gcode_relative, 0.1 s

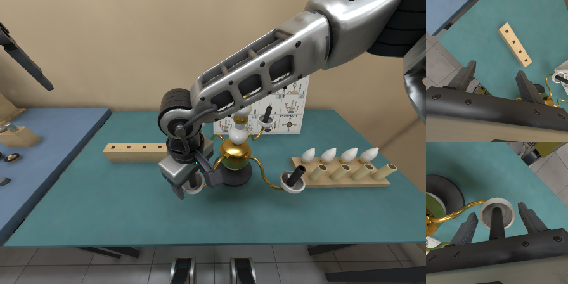R 305 52 139, 0 1 -100, -78 62 1, 76. L 365 353 357, 20 8 -98, 64 -77 7, 76. Base. Head 0 46. Camera 121 0 476, 70 0 -72, 0 -100 0

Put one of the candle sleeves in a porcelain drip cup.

T1 G91 G1 X-0.1 Y-0.2 Z4.7
